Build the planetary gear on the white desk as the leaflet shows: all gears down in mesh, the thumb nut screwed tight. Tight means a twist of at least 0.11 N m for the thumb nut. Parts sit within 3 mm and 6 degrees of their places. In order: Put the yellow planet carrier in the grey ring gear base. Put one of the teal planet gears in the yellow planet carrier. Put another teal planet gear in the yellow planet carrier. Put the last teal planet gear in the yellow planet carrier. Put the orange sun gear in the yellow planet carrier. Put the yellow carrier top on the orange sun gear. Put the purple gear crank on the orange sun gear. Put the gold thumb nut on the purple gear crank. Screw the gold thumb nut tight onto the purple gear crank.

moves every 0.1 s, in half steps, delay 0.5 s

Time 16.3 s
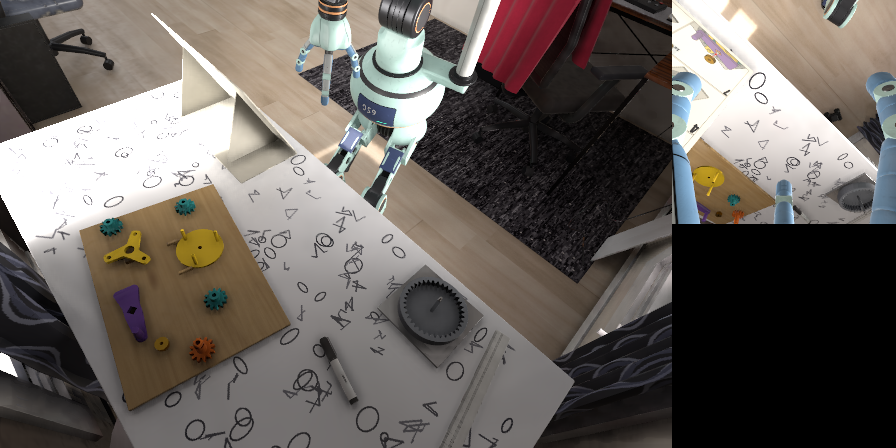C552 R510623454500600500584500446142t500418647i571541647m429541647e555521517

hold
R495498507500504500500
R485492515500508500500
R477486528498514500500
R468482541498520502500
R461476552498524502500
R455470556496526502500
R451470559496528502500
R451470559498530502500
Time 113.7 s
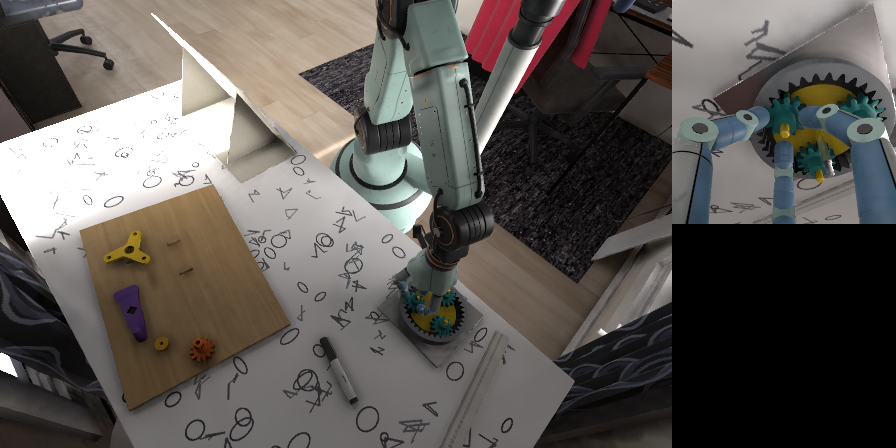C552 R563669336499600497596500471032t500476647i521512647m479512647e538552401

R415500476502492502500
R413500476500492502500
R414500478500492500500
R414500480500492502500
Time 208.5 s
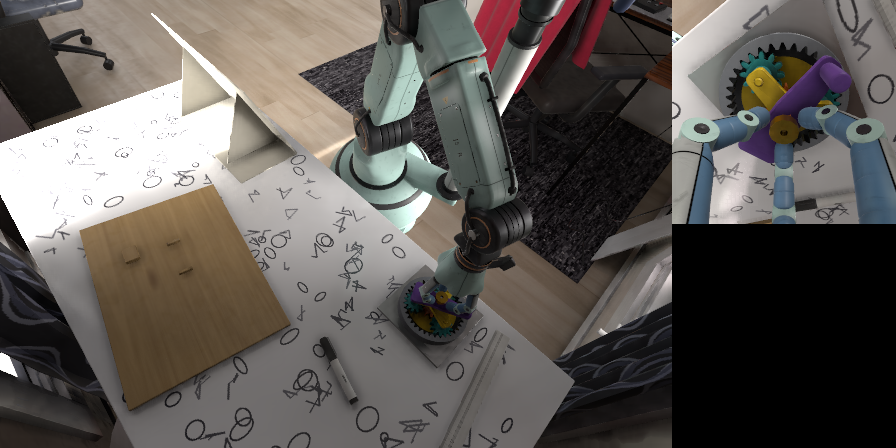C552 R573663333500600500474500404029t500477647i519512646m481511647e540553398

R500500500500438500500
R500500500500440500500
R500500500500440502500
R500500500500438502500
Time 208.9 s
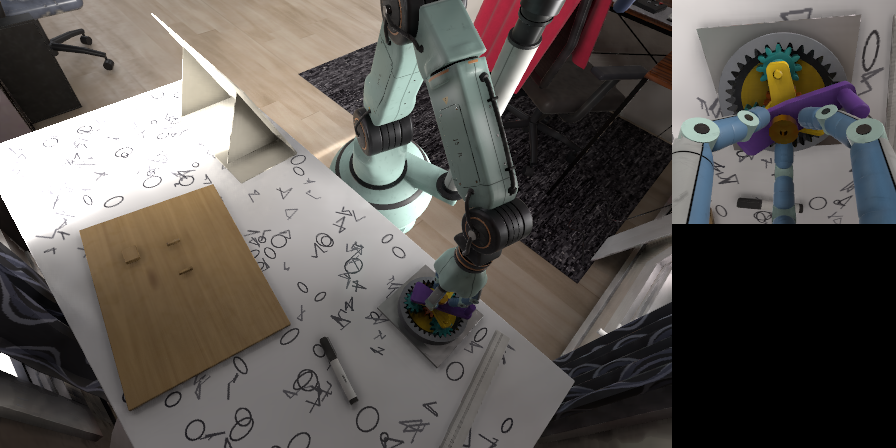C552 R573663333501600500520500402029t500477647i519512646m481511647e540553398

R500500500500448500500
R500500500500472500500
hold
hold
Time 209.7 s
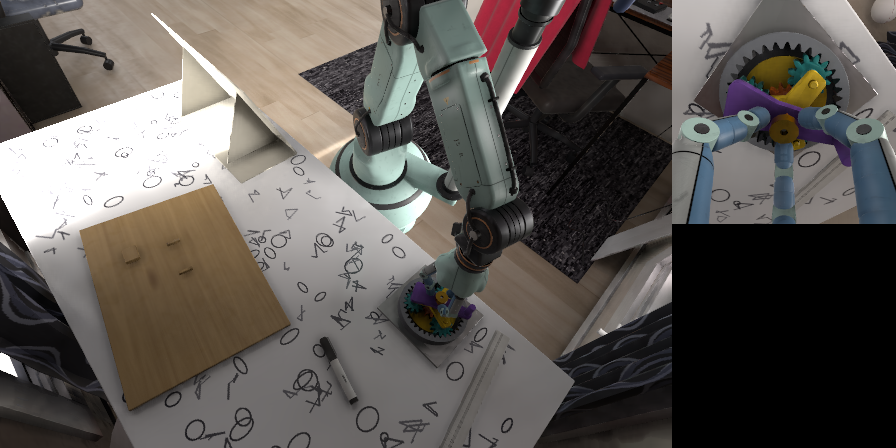C552 R573663333500600500582500443029t500477647i519512646m481511647e541553398

Rt500506500i496497500m504498500
hold
Rt500506500m504498500
Rt500501499i500499500m504497500
Rt500504498i496498498m504498498
Rt500508496i491495496m508495496
Rt500509496i490494495m509495495
Ri491495496
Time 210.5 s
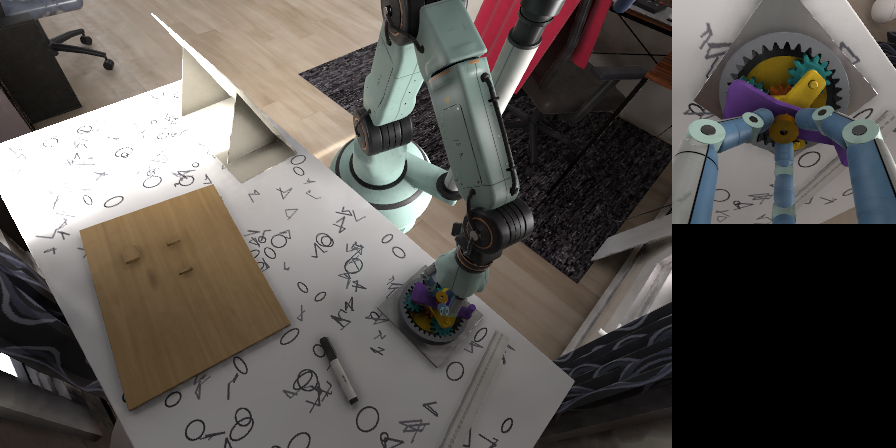C552 R573663333500600500582500443022t500482648i517510647m483510647e541553398

Rm508495496
R500500500
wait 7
R500500500500512500500
R500500500500542498500
R500500500500568498500
R500500500500578500500
R500500500500578500500t500509496i490494495m509493495
R500500500500580500500t500510496i489494494m510492494
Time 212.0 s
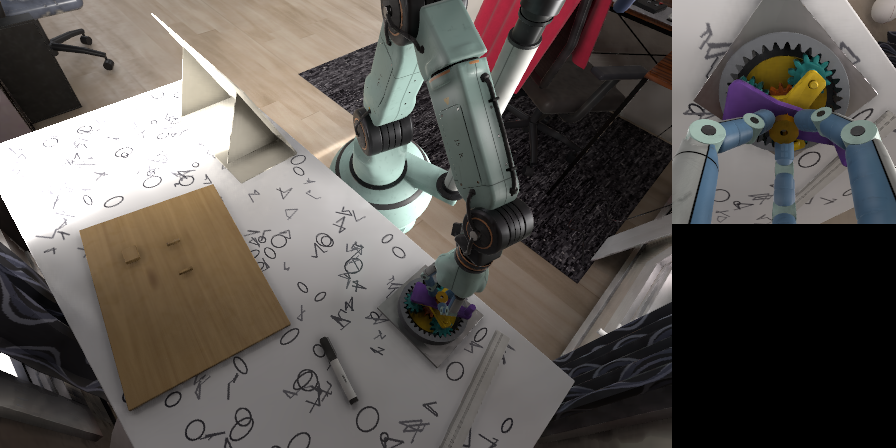C552 R573663333500600500581500442020t500482647i516510646m485509646e541553398

R500500500500580500500t500511496i488493494m511492494
R500500500500580500500
R500500500500580500500t500511495
R500500500500580500500
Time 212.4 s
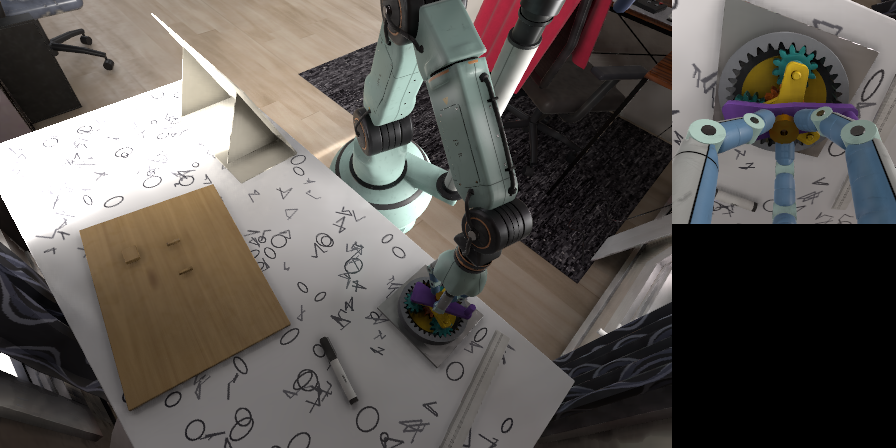C552 R573663333500600500544500410020t500482647i516509646m485510646e540553398

R500500500500580500500
R500500500500578500500
R500500500500578500500
R500500500500580500500
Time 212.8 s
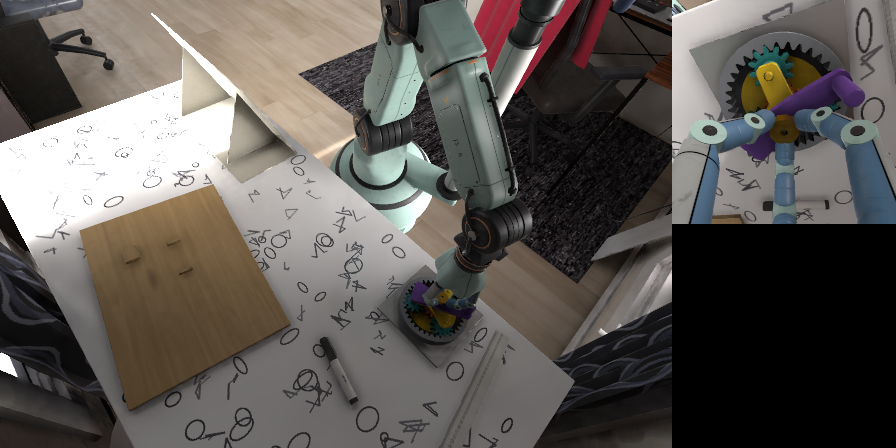C552 R573663333500600500485500401020t500483647i516509646m485510646e540553398

R500500500500580500500
R500500500500580500500
R500500500500580500500
R500500500500578500500
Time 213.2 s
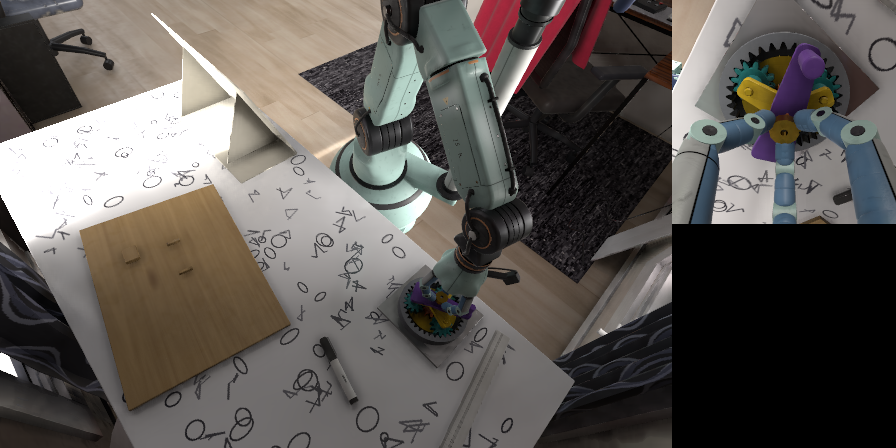C552 R573663333500600500433500426020t500483647i516509646m485510646e541553398

R500500500500580500500
R500500500500580500500
R500500500500580500500
R500500500500566500500i488494494m510491494
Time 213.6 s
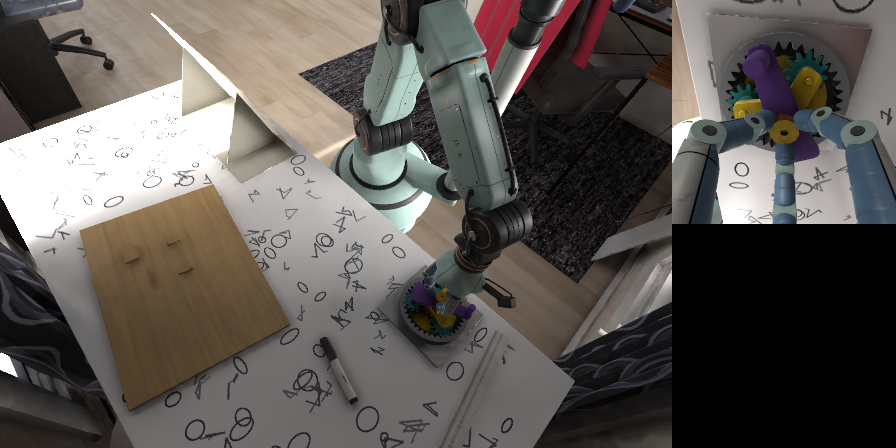C552 R573663333500600500403500477020t500483647i516509646m485510646e541553398

R500500500500536500500
Rt500508497i491496496m506493496
Ri492496496
hold
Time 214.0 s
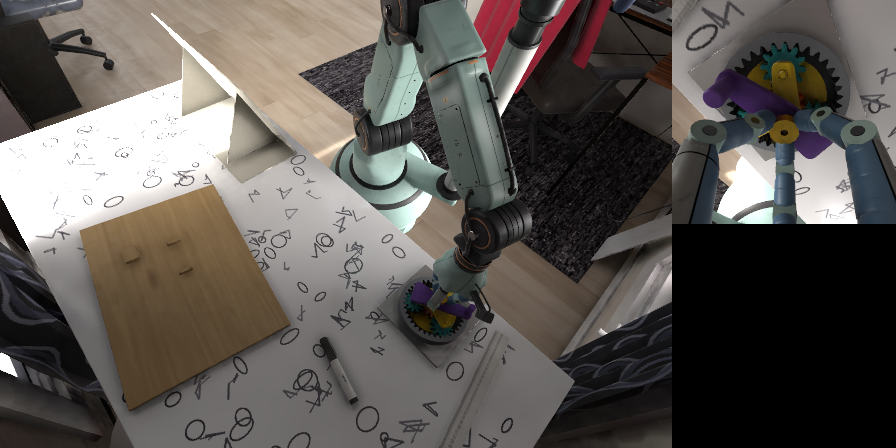C552 R573663333500600500407500537020t500483647i516509646m485510646e540553398

R500500500500500500500t500505498i495497498m504496498
Rt500501500i499499500m501499500
Rt500498500i501501500m499501500
Rt500496500i503502500m497502500
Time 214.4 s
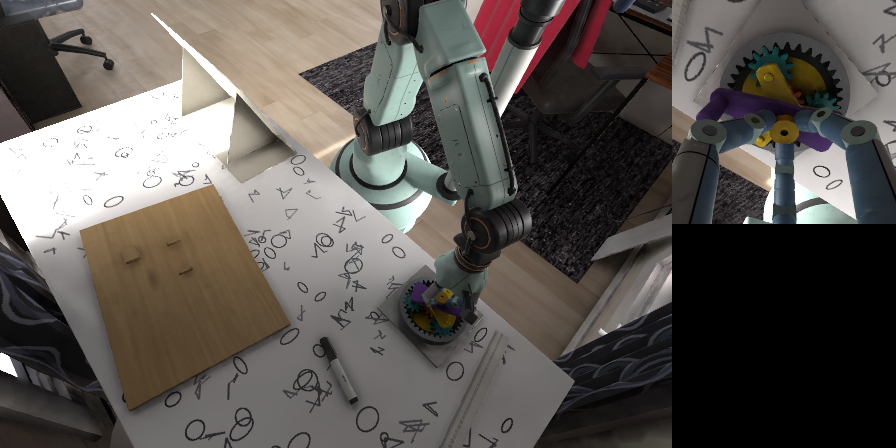C552 R573663333501600500418501557020t500483647i515510646m484510646e540553398

hold
Ri502501500
Rt500498500i501500500m499500500
hold
Ri501499500
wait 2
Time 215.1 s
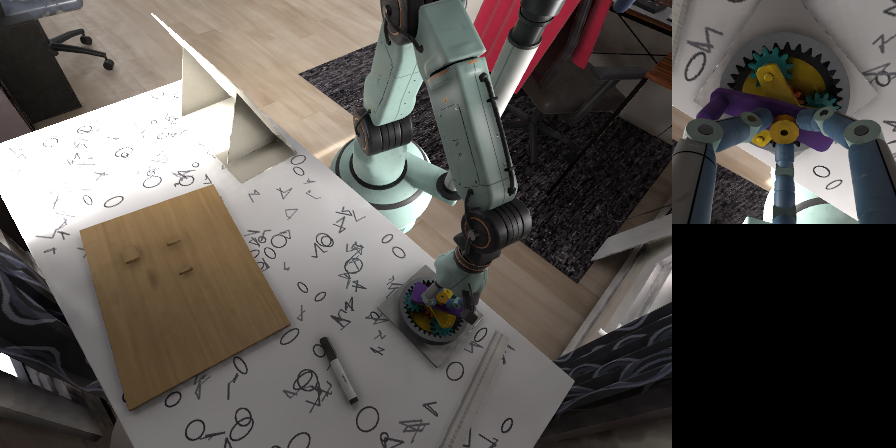C552 R573663333501600500418501557026t500479647i518512646m482511647e540553398

R500500500500490500500
R500500500500466500500
R500500500500448500500
R500500500500440500500
R500500500500438500500
R500500500500438500500
R500500500500438500500
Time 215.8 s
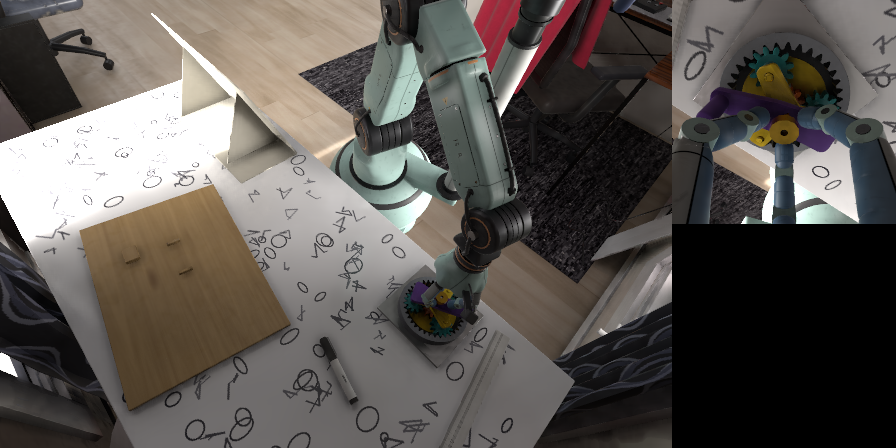C552 R573663333501600500417500555029t500477647i519511647m481511647e540553398

R500500500500438500500
R500500500500440500500
R500500500500440500500
R500500500500438500500
